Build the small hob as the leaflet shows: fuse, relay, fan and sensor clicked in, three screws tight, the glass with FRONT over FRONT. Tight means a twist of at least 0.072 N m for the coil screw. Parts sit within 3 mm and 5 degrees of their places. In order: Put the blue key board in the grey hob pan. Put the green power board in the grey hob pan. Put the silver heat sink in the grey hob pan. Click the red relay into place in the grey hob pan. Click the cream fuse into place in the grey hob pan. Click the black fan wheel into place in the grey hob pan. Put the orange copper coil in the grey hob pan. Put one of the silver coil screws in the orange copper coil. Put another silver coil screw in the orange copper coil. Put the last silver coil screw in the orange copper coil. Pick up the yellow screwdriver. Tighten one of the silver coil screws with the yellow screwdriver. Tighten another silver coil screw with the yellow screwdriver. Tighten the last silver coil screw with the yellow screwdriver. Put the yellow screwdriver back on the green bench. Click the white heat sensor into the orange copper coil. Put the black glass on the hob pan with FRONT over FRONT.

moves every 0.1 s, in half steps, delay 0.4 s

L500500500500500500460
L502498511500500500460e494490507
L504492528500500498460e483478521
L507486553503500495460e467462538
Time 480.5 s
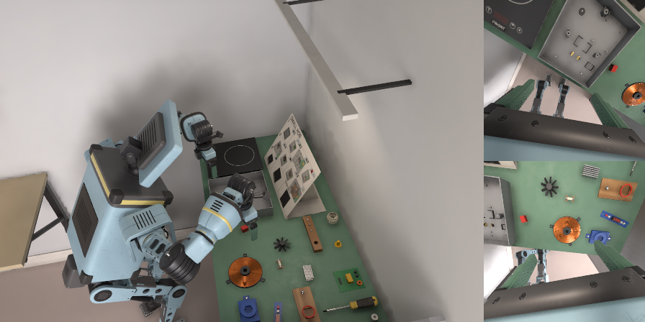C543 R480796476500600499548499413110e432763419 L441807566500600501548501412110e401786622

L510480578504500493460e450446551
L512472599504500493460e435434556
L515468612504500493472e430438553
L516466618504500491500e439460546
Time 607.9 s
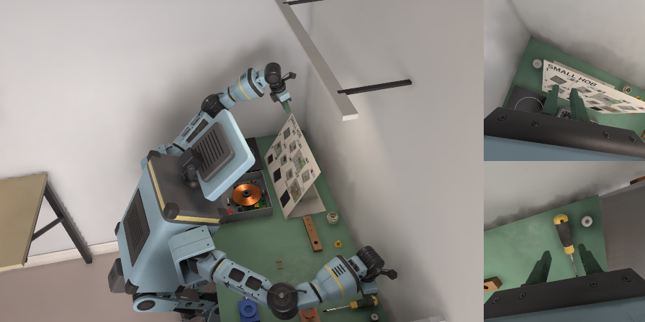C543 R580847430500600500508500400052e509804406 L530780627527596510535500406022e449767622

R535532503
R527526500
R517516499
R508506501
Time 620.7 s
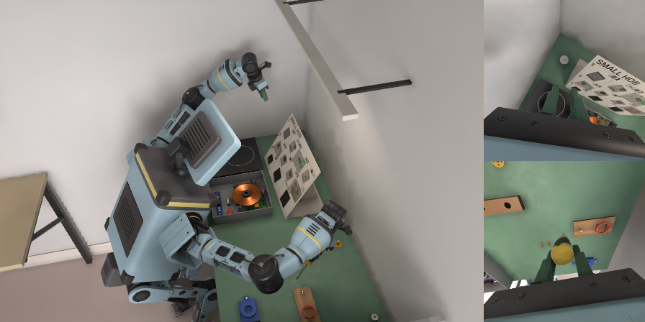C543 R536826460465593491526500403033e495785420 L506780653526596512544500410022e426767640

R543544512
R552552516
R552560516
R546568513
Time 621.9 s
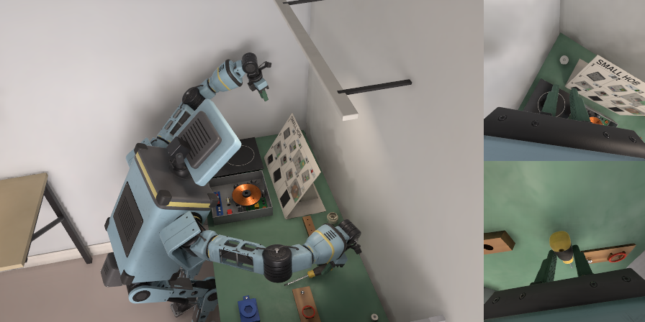C543 R550858464459590489525500403032e507794434 L506780653526596512544500410022e426767640

hold
hold
hold
hold
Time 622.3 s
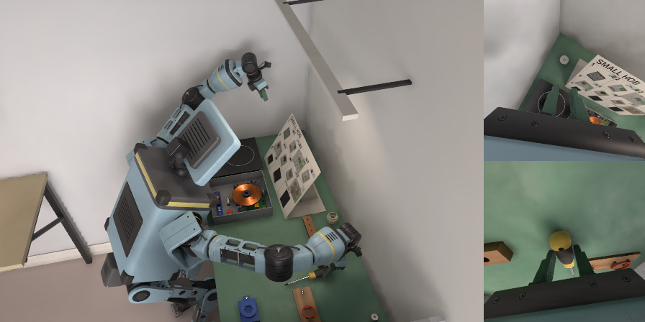C543 R551863464459590488526500404044e508796436 L506780653526596512544500410022e426767640

hold
hold
hold
hold
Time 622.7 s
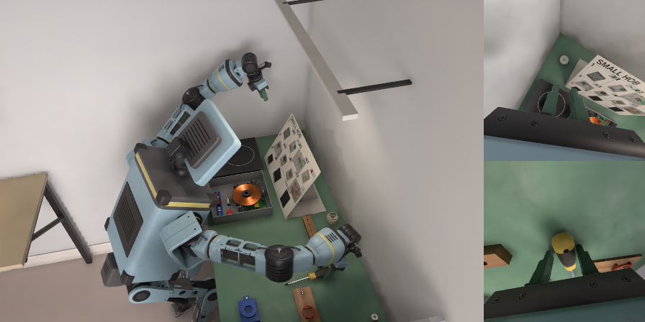C543 R551863464459591489526500403044e508796436 L506780653526596512544500410022e426767640

R506498501508502501500
R513496501514504504500
R516500503517504505500
R516502503519502506500e504508511
R514502502515502504500e502506510
R508502501510500502497e505502509
R504502502e500500504
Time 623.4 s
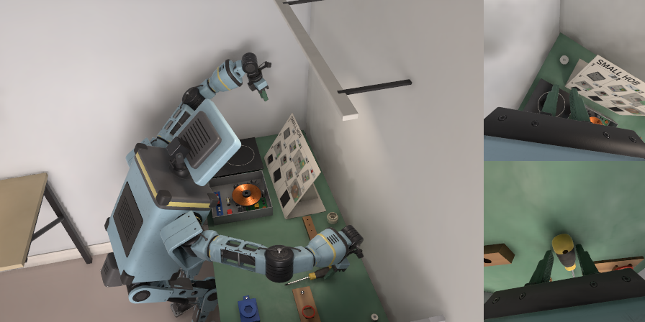C543 R553862464457590496524507403044e508797437 L506780653526596512544500410022e426767640

R502500501500500500497e501502503
R501502498
R500500500500500500497
hold
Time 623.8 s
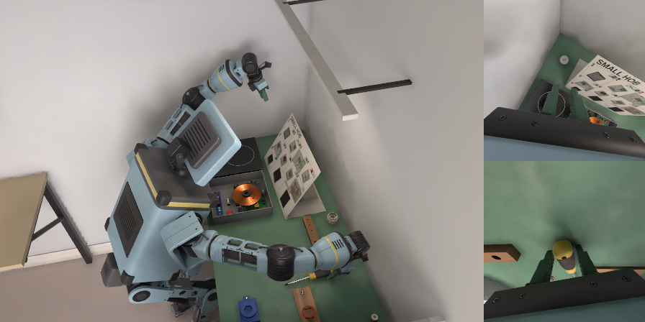C543 R556862465455589505523517404041e509798438 L506780653526596512544500410022e426767640

R500500500500500500497
hold
R500500500500500500497
hold
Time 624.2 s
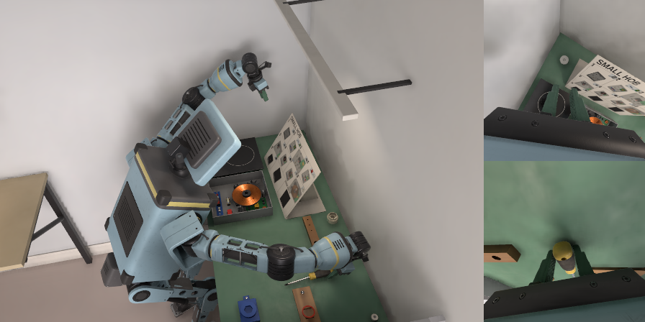C543 R556863465455589505523517404035e509798439 L506780653526596512544500410022e426767640

R500498500501500498500
R498488499503500493500
R498474499504500485500
R500456500505500474500
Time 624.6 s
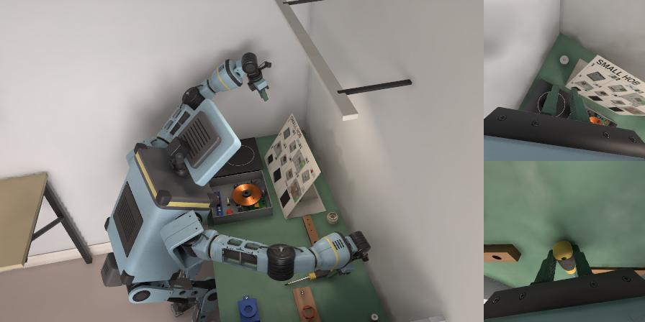C543 R556863465455589505523517404032e509798439 L506780653526596512544500410022e426767640

R506442501506502466500
R525430507505502459500
R545426511501504452500
R552426516498506449500
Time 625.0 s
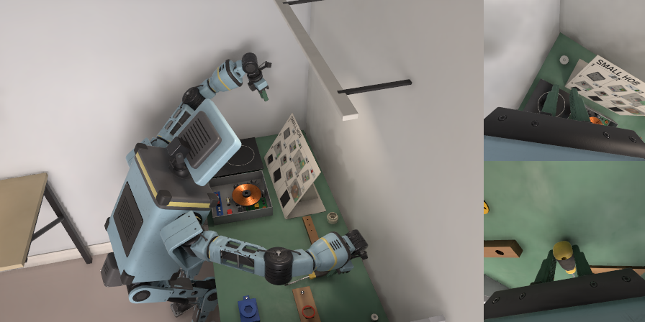C543 R556857465466594507525517405032e505795430 L506780653526596512544500410022e426767640

R551430513499506447500
R545434511501506446500e477508468
R539440510506506446500
R533446510509506447500
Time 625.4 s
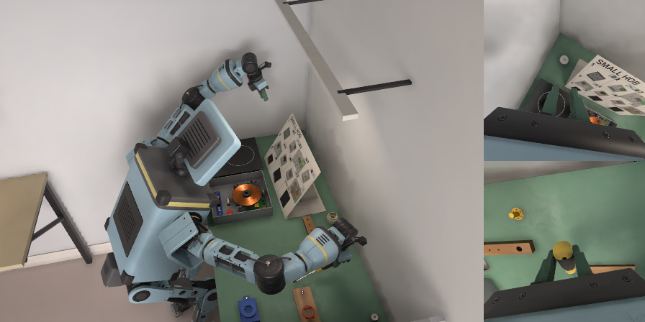C543 R564842466501600508527508404032e498790422 L506780653526596512544500410022e426767640

R525450508511502448500
R506458502514500447500
R485466496514498447500
R465476491514498447500
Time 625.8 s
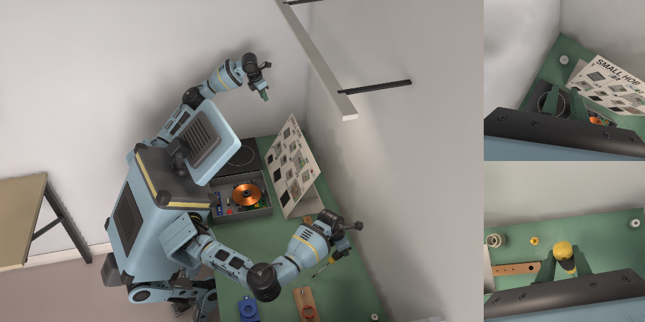C543 R573829469541591510523500403032e493792414 L506780653526596512544500410022e426767640

R452484490513500449500
R446494488513500455500
R446500488512498462500
R454504491509498469500
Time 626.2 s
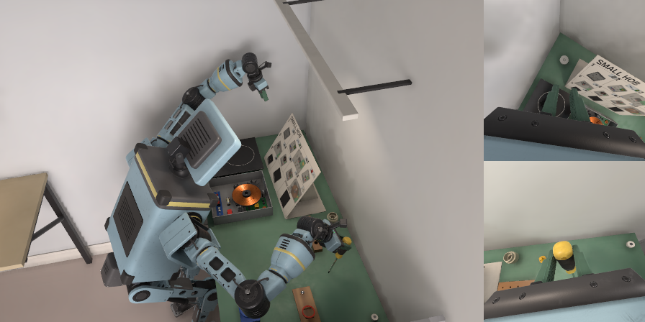C543 R570821468573566518523500403032e480800402 L506780653526596512544500410022e426767640

R462504492506498476500
R474502495504500485500
R485502496502500490500
R494508498
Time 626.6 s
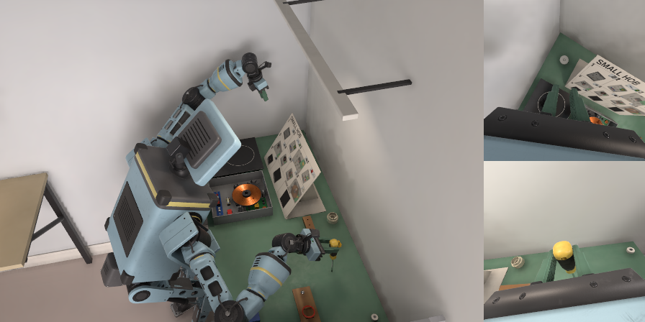C543 R559821465589540522523501403032e464809393 L506780653526596512544500410022e426767640

R500514500501500498500
R500514500
R502518501
R504518500
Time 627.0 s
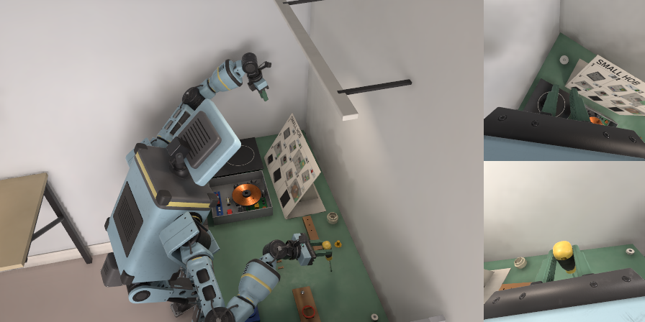C543 R555821464592531523524500403032e458812391 L506780653526596512544500410022e426767640

hold
R505518498
hold
hold
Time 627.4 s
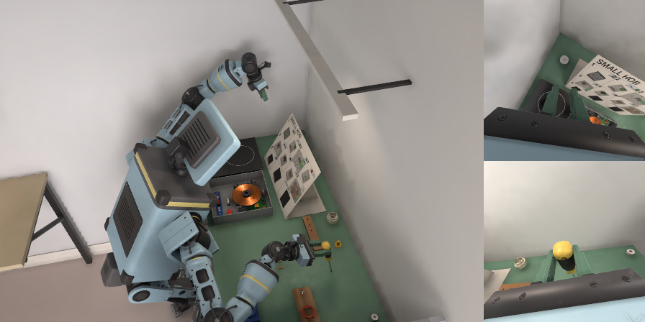C543 R555821465593529523524500403032e458812391 L505780653527596512544500410022e426767640

R505512498
R505508498499500508500
R507508499496500514500
R505510498495502522500
R503512497490502535500
R503514499487502545500
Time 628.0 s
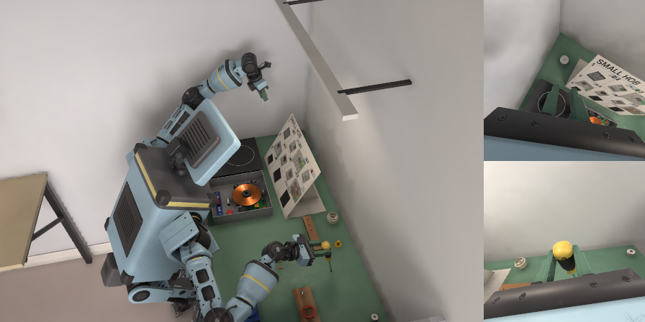C543 R555821464593530523524500403032e458812391 L506780653526596512544500410022e426767640

R503516499488500549500
R501516498487500551500
R498516499487500551500
R500516500487500551500
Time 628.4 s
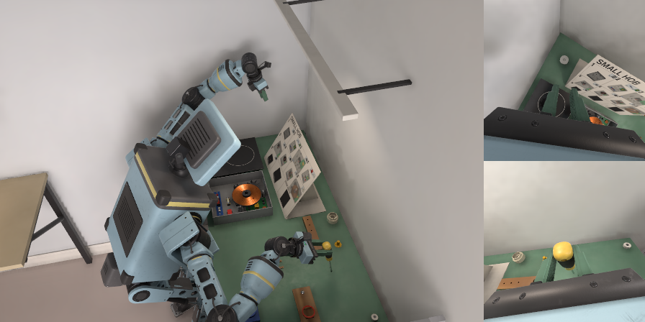C543 R556822464584550520523500403032e464808393 L506780653527596512544500410022e426767640

R501516498487500551500
R500516500487500551500
R498516499486500553500
R500516500485500550500e556464552
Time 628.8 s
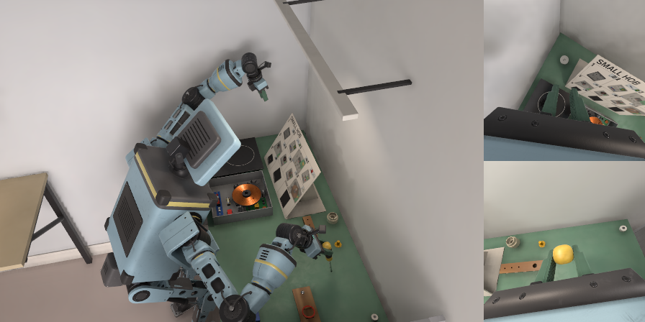C543 R555823464561578515524500403031e476802399 L506780653527596513544500410022e426767640

R508516501487500546500
R516514503488500543500
R524512506491500537500
R528512505492500529500
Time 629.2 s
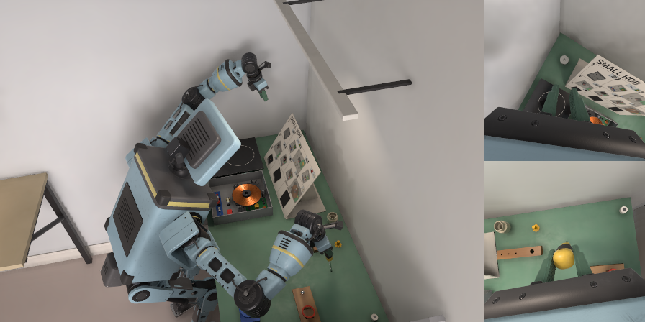C543 R555824464530595508524500403031e488796409 L506780653526596512544500410022e426767640

R522512505494500519500
R512512503495500511500
R506512501498500506500
hold
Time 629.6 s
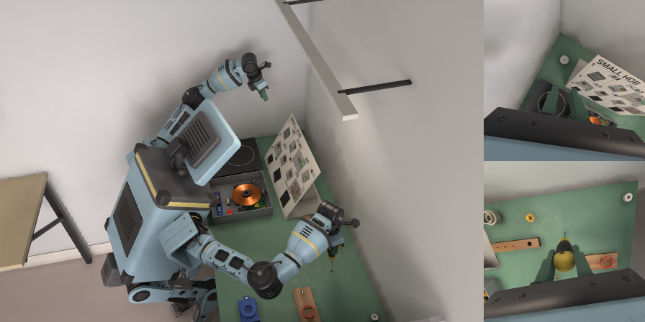C543 R560824465505600502524501403032e498790421 L506780653526596512544500410022e426767640

hold
hold
R501496498499498502490
R501478498499494502490
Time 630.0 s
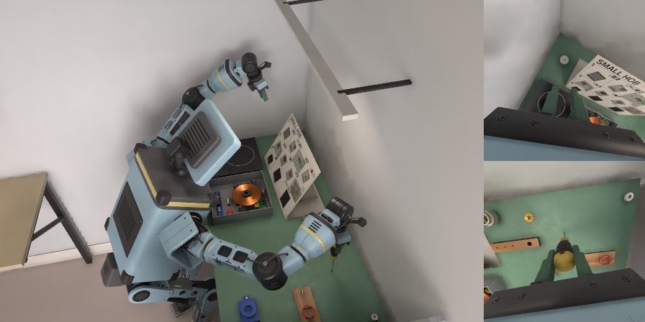C543 R561824466501600501524500403031e500789425 L506780653527596512544500410022e426767640

R499460502500478500490
R498454504500460500500
R499452502500438500500e500476511
R500452500497422501500
R499452502497414501500
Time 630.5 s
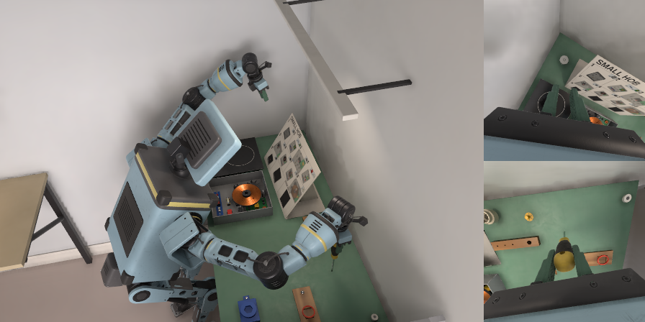C543 R562820466500600500531500405031e501788426 L506780653526596512544500410022e426767640

R494456504499414502500
R479466519500420500500
R460480537500426500500e493492495
R440492555499428502500e494494493
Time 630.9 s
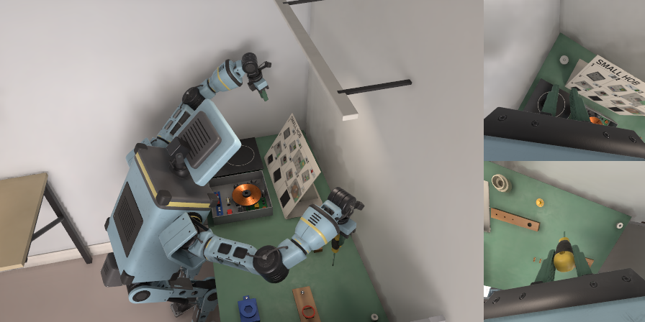C543 R561810466500600500576500435031e501783429 L506780653526596512544500410022e426767640

R425498568499428502500e493500491
R418500574500428500500e499500497
R417500573501428503500e502498505
R417500573501428503500e505492513
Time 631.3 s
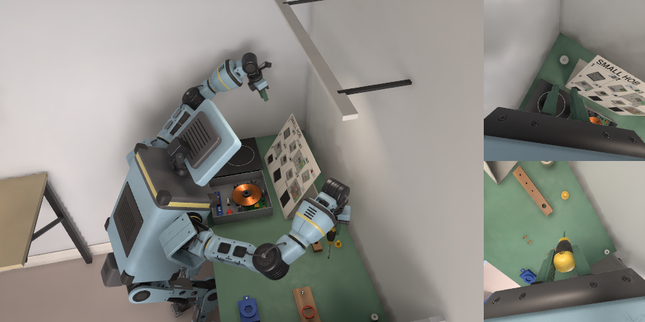C543 R553805473500600500599500487031e500782429 L506780653526596512544500410022e426767640

R418500574499428502500
R418500574499428502500
R418502576501428503500
R418500576501428503500e515486541
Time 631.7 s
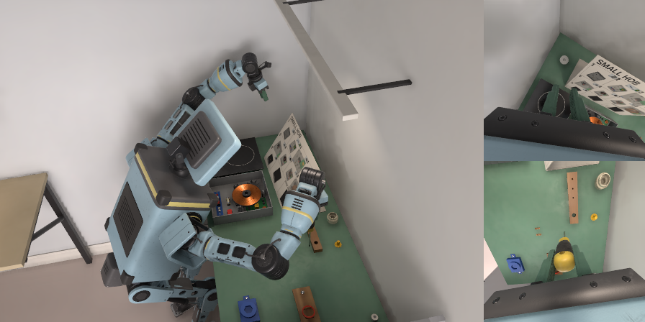C543 R536805489500600500591500541031e501781429 L506780653526596512544500410022e426767640

R418500574499426502500e514480548
R418498574500426500500e517482557
R418500576502426501500e517484562
R418502574501426503500e516484570
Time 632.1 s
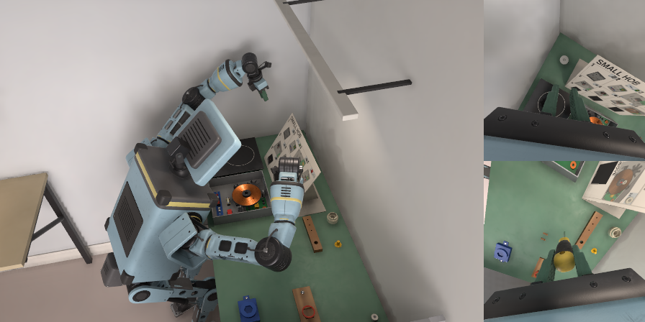C543 R518805505500600500556500583031e504779437 L506780653526596512544500410022e426767640

R418500574499426502500e515486578
R418500574500428500500e511486585
R419500572500428500500e506486587
R426500566499432502500e502490586
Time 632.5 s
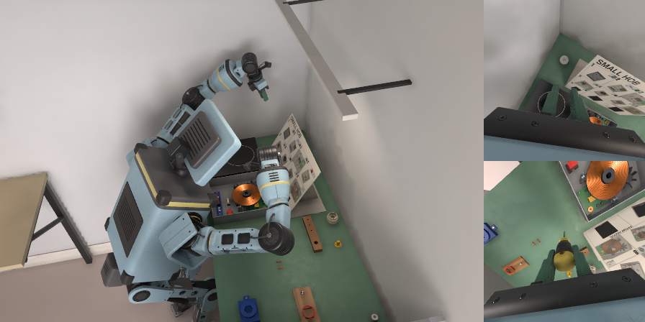C543 R500805521500600500503500600031e507775450 L506780653526596512544500410022e426767640

R433500560501440503500e498494580
R443500552502448501500
R451502542500456500500
R463506530500468500500
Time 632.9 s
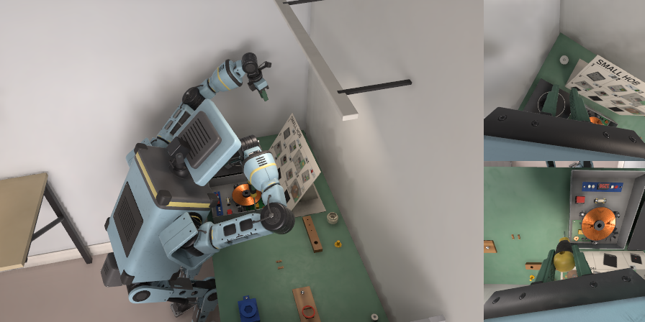C543 R483805537501600499451501587031e509772469 L506780653526596512544500410022e426767640

R476510520500478500500
R487514510
R493516501502496501500
R498510499
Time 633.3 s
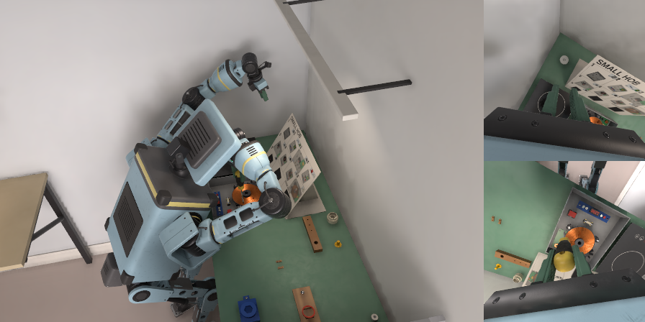C543 R473805547500600500425500566031e508772483 L506780653526596512544500410022e426767640

hold
hold
R500500500
hold
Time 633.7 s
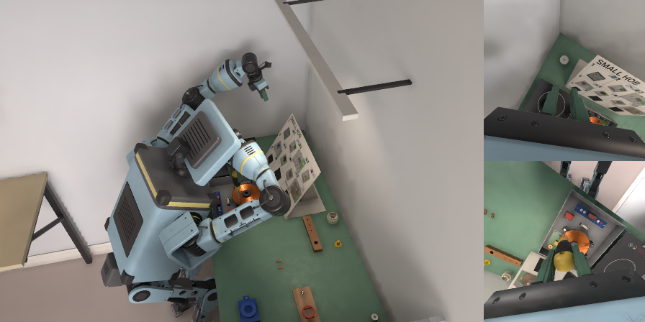C543 R471808548500600501421500562031e508774484 L506780653526596512544500410022e426767640

hold
R496512500
R494524499
R496524500e502506501
R498518499e501502498
R498514499
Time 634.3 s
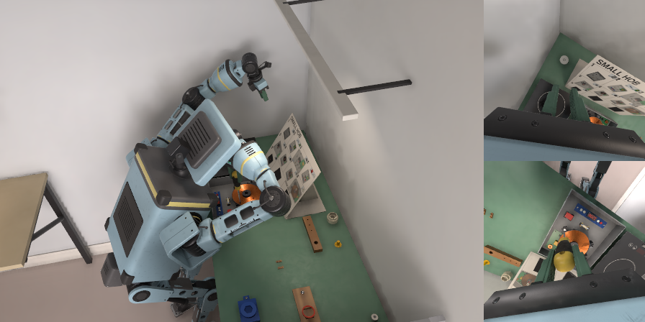C543 R471809548500600501422500562031e508774485 L506780653526596512544500410022e426767640

R498514499499508502500
R499514502498548504500
R498514504498590504500e492478492
R498514504501612503500e488468488
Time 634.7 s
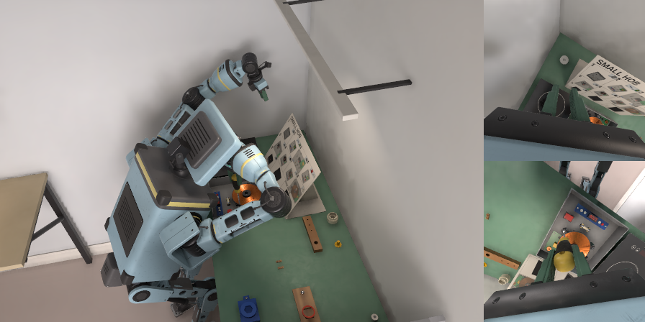C543 R470813548501600501422500562031e509775484 L506780653526596512544500410022e426767640

R499514502501616503500e486468487
R501514503501616503500e485470489
R501514503499616502500e484468491
R501514503499618502500e483468493
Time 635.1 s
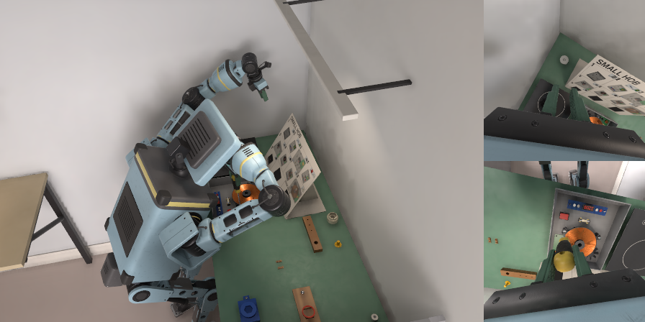C543 R470813548501600501467500594031e507770483 L506780653526596512544500410022e426767640

R504514502499618502500e482468492
R504514500499616502500e480468491
R504514500499616502500e478466491
R505514498499618502500e475466492
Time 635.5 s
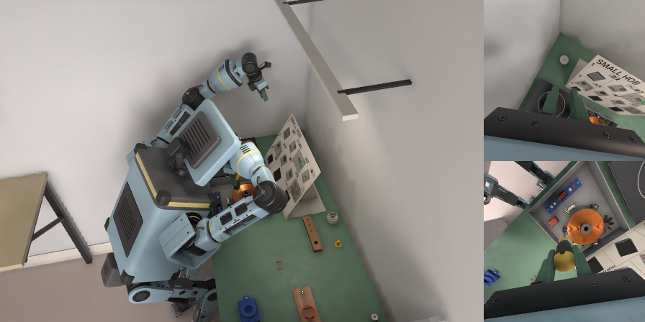C543 R470813549501600501551499586031e503762480 L506780653526596512544500410022e426767640

R505514498499616502500
R503514497499610502500e490488498
R502512496499604502500e500500500
R502512496499602502500e500500500
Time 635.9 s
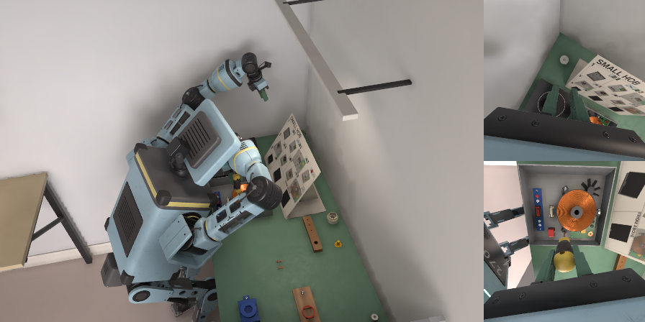C543 R471813550500600501599499517031e497753478 L506780653526596512544500410022e426767640

R502512494499602502500e504506502
R502512494499602502500e504506500
R502512494499602502500e502504501
R500512496499602502500e504504502
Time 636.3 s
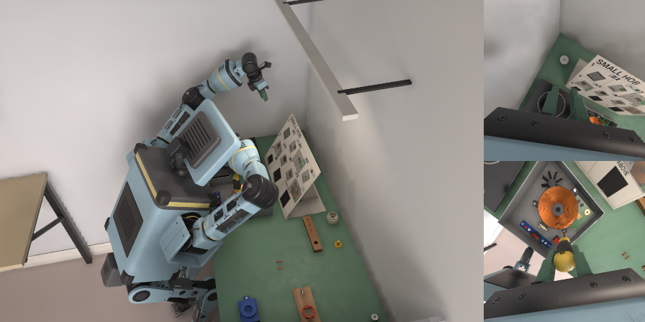C543 R471813549500600501581500442031e495751477 L506780653526596512544500410022e426767640

R500512496499602502500e500500500
R500512496499602502500e502504501
R498512495499602502500e508512501
R498512495499600502500e504504502
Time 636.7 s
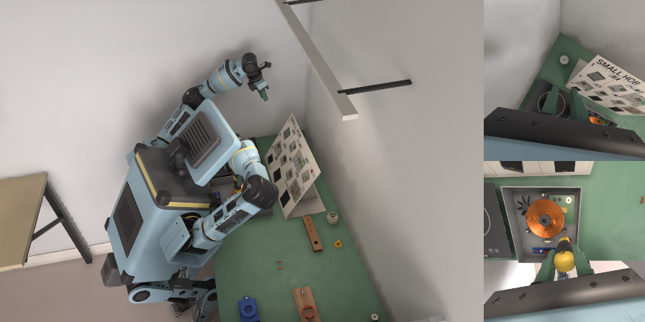C543 R472813549500600501519501402031e496751476 L506780653526596512544500410022e426767640

R499512497499578502500e504502502
R499512497497540501500e505504504
hold
hold
